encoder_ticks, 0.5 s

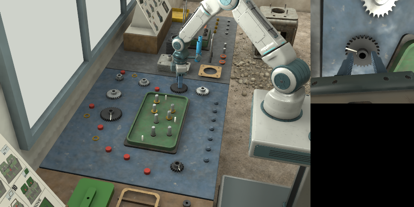R joints 33 48 6 99 -9 33 -42, 524 -252 27, 0 0 -100, -34 94 0, 41. Torso joints 518. Base. Camera 282 1265 1039, 19 -78 -60, -97 -24 1
2425,2596,2120,3177,1950,2426,1574,41,518,0,0,2048

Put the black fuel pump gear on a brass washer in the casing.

2424,2609,2118,3175,1949,2415,1575,41,518,0,0,2048
